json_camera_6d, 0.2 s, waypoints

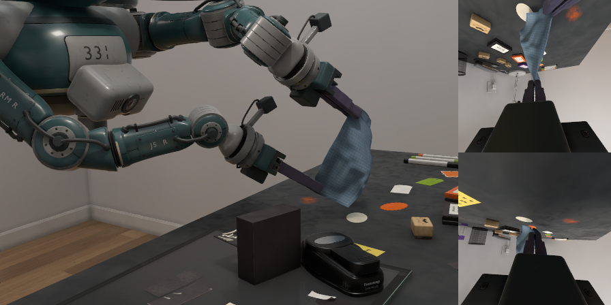R 150 58 902, 81 44 38, -34 -17 92, 2. L 210 -71 873, 69 39 61, -62 -13 78, 2. Camera 300, -3 -98 -20
{"right": {"position": [0.150, 0.058, 0.902], "rotation": [-0.472, 0.882, -0.013, -0.345, -0.171, 0.923], "gripper": 0.002}, "left": {"position": [0.210, -0.071, 0.873], "rotation": [-0.384, 0.911, -0.150, -0.615, -0.132, 0.777], "gripper": 0.002}}

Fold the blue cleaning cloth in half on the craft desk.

{"right": {"position": [0.149, 0.059, 0.901], "rotation": [-0.471, 0.881, -0.029, -0.361, -0.163, 0.918], "gripper": 0.000}, "left": {"position": [0.211, -0.069, 0.874], "rotation": [-0.393, 0.903, -0.172, -0.615, -0.120, 0.779], "gripper": 0.000}}
